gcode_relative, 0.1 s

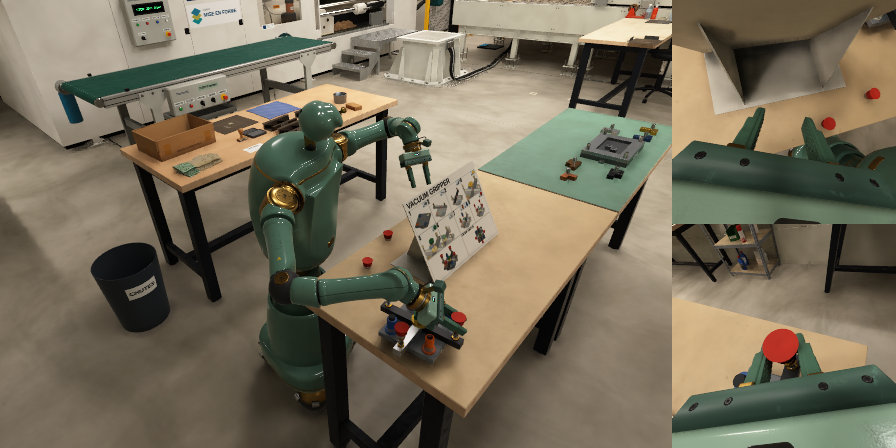R 693 -408 119, 82 13 -55, 15 -99 -2, 31. L 457 191 196, 37 -43 -82, -75 -66 0, 52. Base. Camera 710 -1238 953, -33 77 -55, 93 37 -5

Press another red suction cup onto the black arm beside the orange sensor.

T1 G91 G1 X-0.5 Y0.1 Z-1.9 A0.0 B0.0 C0.0 S21.3
